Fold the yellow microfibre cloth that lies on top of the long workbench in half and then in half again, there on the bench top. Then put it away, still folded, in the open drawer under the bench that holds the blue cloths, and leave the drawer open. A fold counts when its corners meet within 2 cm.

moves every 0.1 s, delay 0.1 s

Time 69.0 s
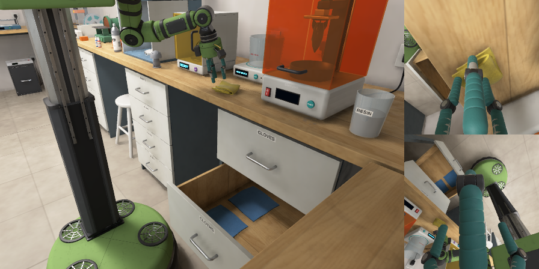C528 R469483384500600500422500437102e408443354 L514573510522597509565478572042e434531518

L499499491504522504500
L499500490504523504506
L498500489504523504500
L498500488503524504506
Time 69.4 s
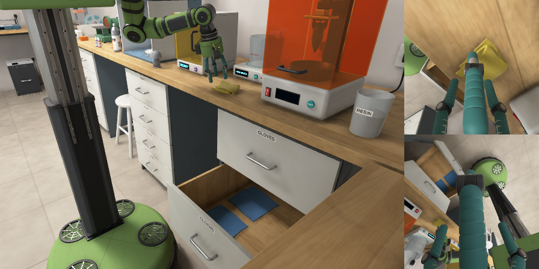C528 R469483384500600500422500437102e408443354 L513572507520598509581479555056e436528523

L499500489503524504500
L498500489503524505506e513489514
L499500489504524504500e514488514
L498500489504523504506
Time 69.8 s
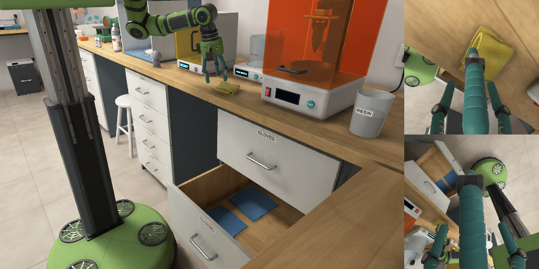C528 R469483384500600500422500437102e408443354 L513572503517598507593481531068e439525526

L498501489504523504500
L498500489504523504506
L499500489504524504500
L498500489503524505506
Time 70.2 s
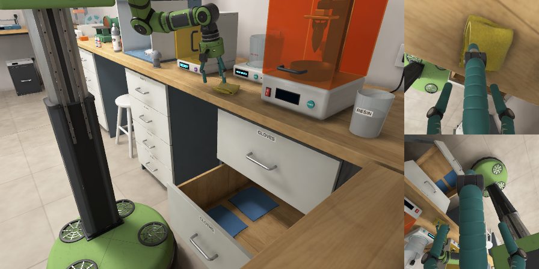C528 R469483384500600500422500437102e408443354 L513572500515599508599484506081e443522530

L499500489503524505500
L498501490503522504504
L499500491503520503500e516490508
L499500492503517503500
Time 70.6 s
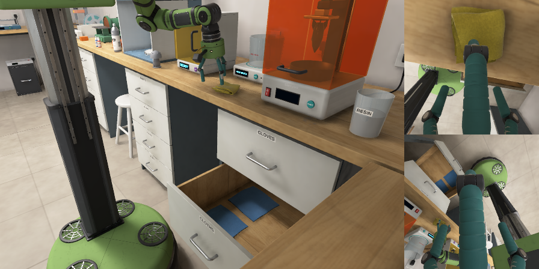C528 R469483384500600500422500437102e408443354 L512572497512599508597490480091e448519533

L499500494502512502500
L499500496501508502500
hold
L500500499
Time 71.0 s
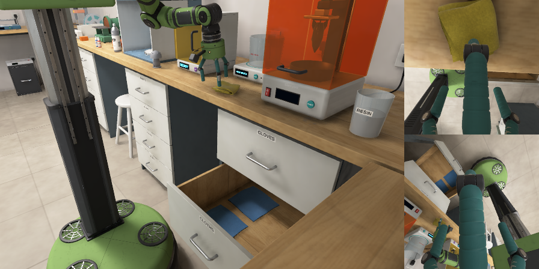C528 R469483384500600500422500437102e408443354 L512572495511599509594493466091e452517535

hold
hold
L502502500500497500500
L504505500499494501500
L507509499498490502500
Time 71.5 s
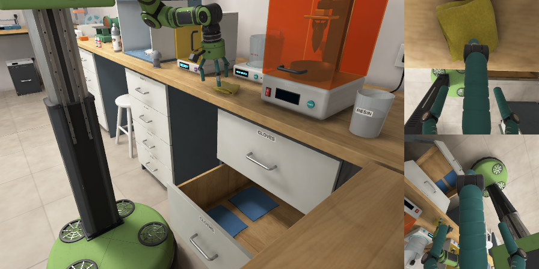C528 R469483384500600500422500437102e408443354 L512572494510599508593493464091e453517535

L508511499497488503500
L508512499497488503500
L506512500498490502500
L504513500
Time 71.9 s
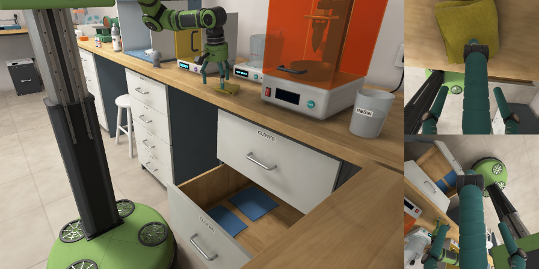C528 R469483384500600500422500437102e408443354 L514575494507600507597495475091e454520532

L501514501
L499514503
L497513504
L497512504
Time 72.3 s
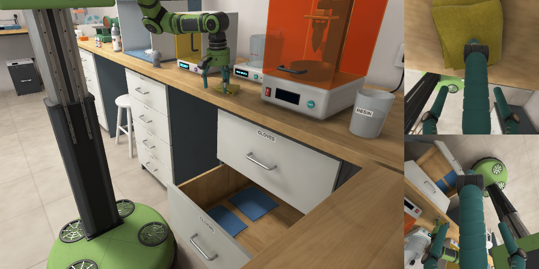C528 R469483384500600500422500437102e408443354 L515579494506600506598496480091e454522530

L497511503
L497508500
L495506497501500499500
L492505495504499497500
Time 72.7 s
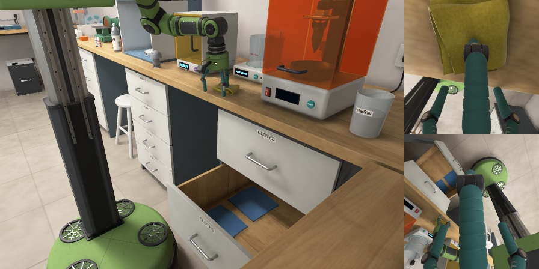C528 R469483384500600500422500437102e408443354 L514583495506600506598495480091e452522530

L489506492506499495500
L487508491510500491500
L486510490514500488500e490507493
L485511489517500485500e489509491
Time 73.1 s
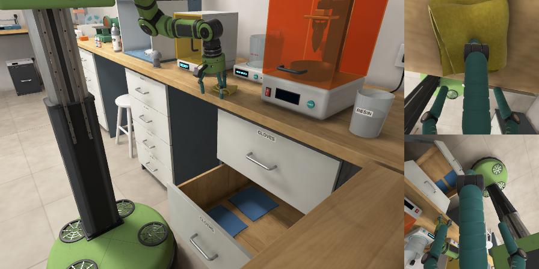C528 R469483384500600500422500437102e408443354 L512584494511599513598492480092e450523529

L485511489518500484500
L485512489518500483500
L486511490518500483500
L487511491518500483500
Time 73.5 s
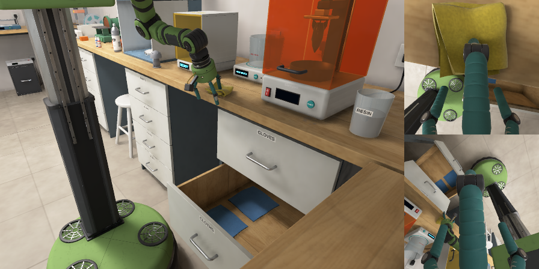C528 R469483384500600500422500437102e408443354 L507587491527591531595480477092e447526526

L488509492518500483493
L491507494517500484500
L494505496516500484481
L497502498514500486500e488513479
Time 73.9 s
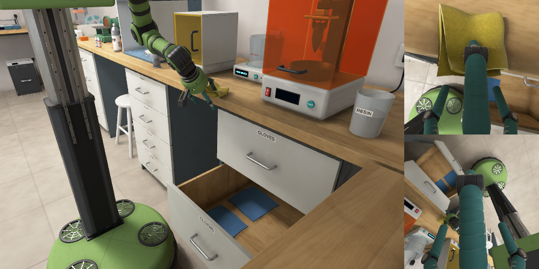C528 R469483384500600500422500437102e408443354 L504590489543576549590468471086e444531519

L499501499512500489479e484511480
L501498502510500492500
L501497502507501495475
L503495504505501497500e494502496
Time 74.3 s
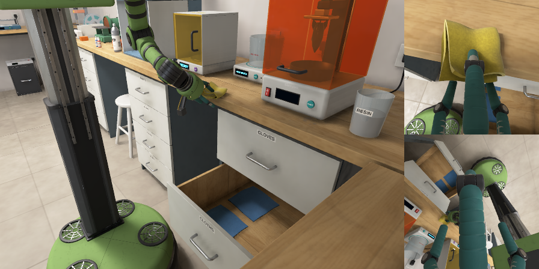C528 R468483384500600500422500437102e408443354 L504588488553560560585459466058e441535513

L503495504503501498475e493501498
L505495505
L504495505
hold
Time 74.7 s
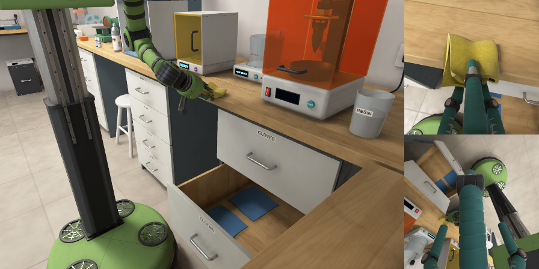C528 R468483384500600500422500437102e408443354 L505585490556554563582457463027e439536512

L503498503
hold
hold
hold
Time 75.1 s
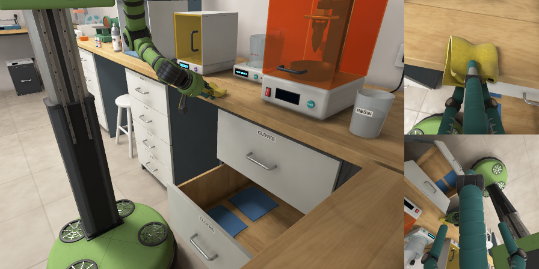C528 R469483384500600500422500437102e408443354 L505584490556554563583458463024e438535512

L501503501500499500508
L500505500500499500522
L500508499499500501500
L499508498499502502518
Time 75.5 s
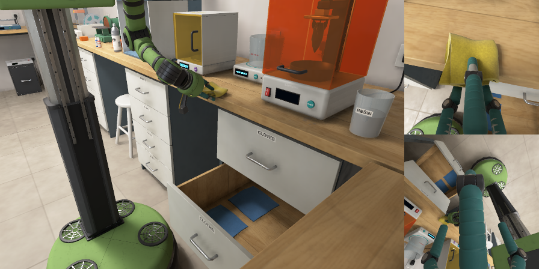C528 R469483384500600500422500437102e408443354 L505585490556554563583458463044e438535512

L498509498499504502500
L498509499499505501520
L499510501501506499500
L500511501502506497515
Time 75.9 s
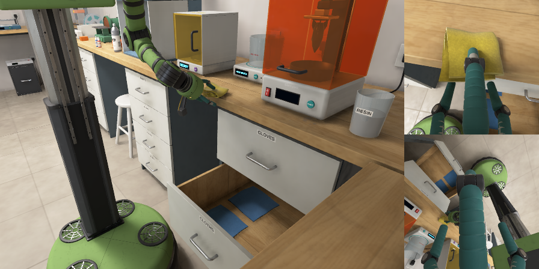C528 R469483384500600500422500437102e408443354 L505587490556556561582459461072e438535512

L501512503504505495500
L502511502505504494500
L501508502
hold
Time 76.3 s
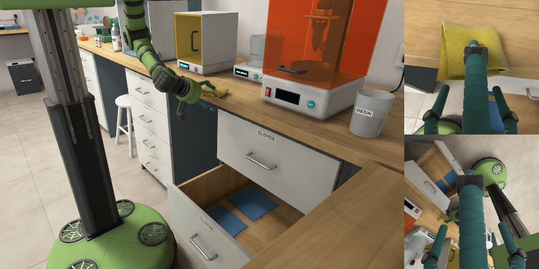C528 R469483384500600500422500437102e408443354 L505591491562551559578457455087e438535513

hold
hold
hold
L502500501504502496494
L503499502507503492479
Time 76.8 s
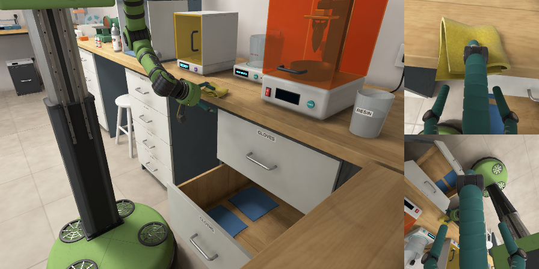C528 R469483384500600500422500437102e408443354 L505592491564548560577456453087e438535512

L503496502509503490500
L502495501508502492477
L502494501505501495500
L501494500502501499481
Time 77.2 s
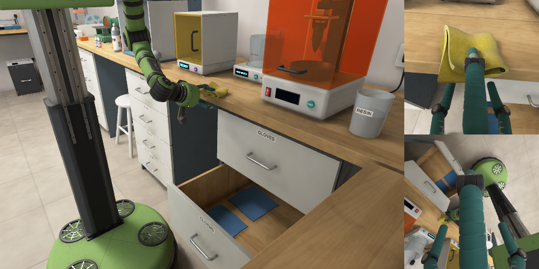C528 R468483384500600500422500437102e408443354 L506590492570536562571453448058e439536511

L500494500
L500493500499500501486e502497506
L500495500499500501500
L499495500498500502490
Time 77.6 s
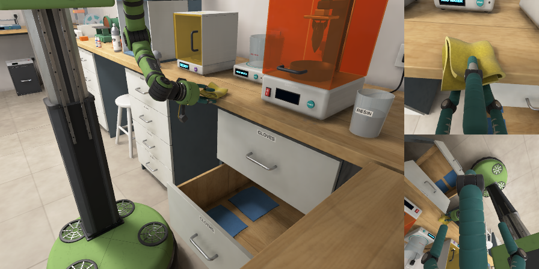C528 R468483384500600500422500437102e408443354 L506587491571534562570453446033e438535512

L499496500498500503500
L499496500498500503500
L499498500498500503500
hold
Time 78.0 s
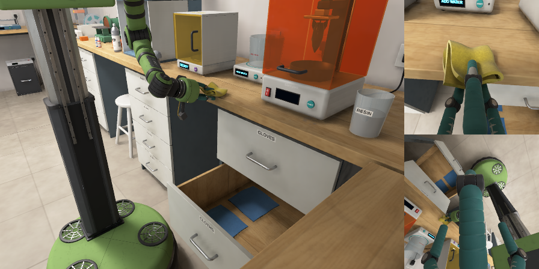C528 R469483384500600500422500437102e408443354 L506585491570536561570453447025e439535513

hold
hold
hold
L497494497498500502496
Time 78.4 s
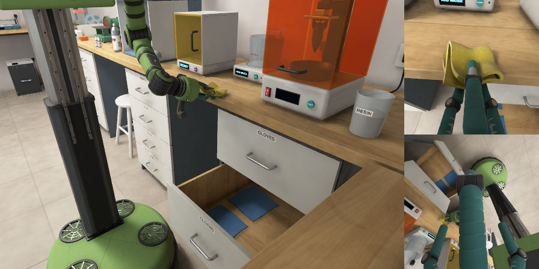C528 R469483384500600500422500437102e408443354 L506585491570538561571454447025e438534514

L495489494497501504500e490497502
L494486490496504506500e484495504
L497488488496509506500e487492508
L500490484496514507500
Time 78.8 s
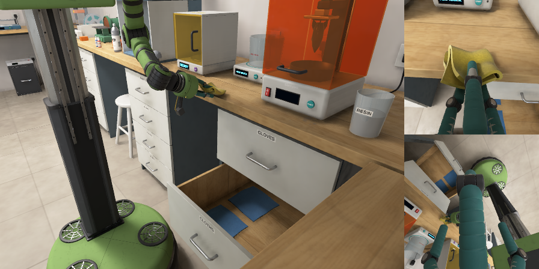C528 R469483384500600500422500437102e408443354 L504582489569542558572455447022e436534515

L503491481496518507500
L504492478496521508500
L505493476496522508500
L505495475496523508500
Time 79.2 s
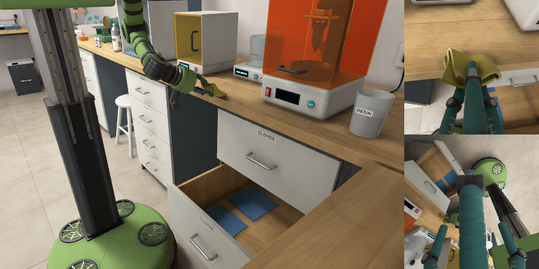C528 R469483384500600500422500437102e408443354 L505579483575550543564458436022e435530519

L505497474496523508500e520484523
L505500472497524507500e524486519
L507503470498524506500e527489515
L509508467499524505500e528493510
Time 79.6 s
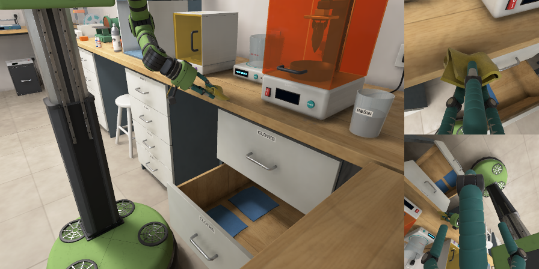C528 R469483384500600500422500437102e408443354 L507578475579558521550460423022e440525526

L510511464500525504500e529495505
L511514463500525503500e531497502
L511516462500525503500e532497500
L511517463500525503500e534498498
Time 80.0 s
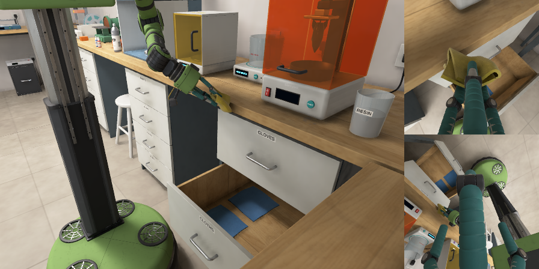C528 R469483384500600500422500437102e408443354 L510581464579561500530461413022e449524529

L512517462500525503500e535497496
L512517463501525504500
L513517463501524504500
L514516463501524504500
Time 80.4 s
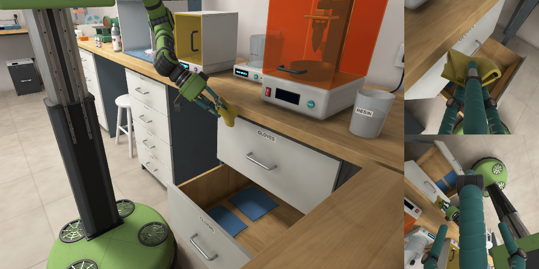C528 R469483384500600500422500437102e408443354 L514587452574564480507462408022e460523528

L514517463500524504500
L517518459500523503500
L521521455501522503500e539503474
L526523449502519503500e540508464
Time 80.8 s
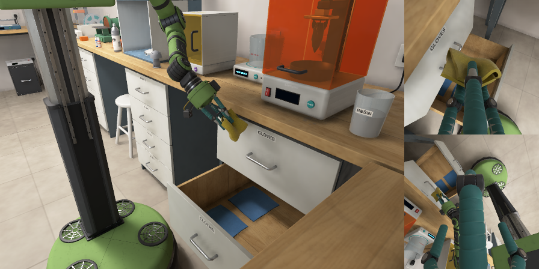C528 R469483384500600500422500437102e408443354 L519593440564566462485463408022e470523524

L530525446502518503500e540510456
L533527444502516503500e537510450
L535526445502516503500e535508447
L534524448502515503500e532505446
